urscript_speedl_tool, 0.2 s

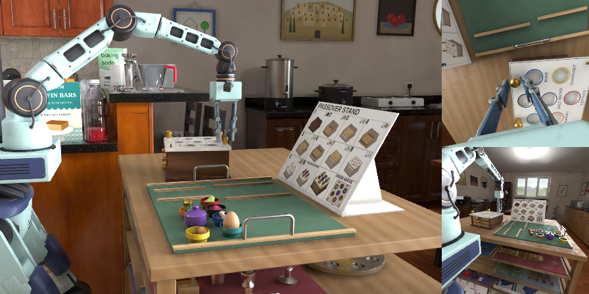R 16 226 1528, 0 100 0, -94 0 -33, 33. Base. Camera 376, 0 17 98, 100 -1 0

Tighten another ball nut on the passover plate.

speedl(in_tool([-0.003, -0.001, 0.003, 0.01, 0.01, -2.01]), a=5)
rq_move(194)
set_base([0.000, 0.000, 0.00])
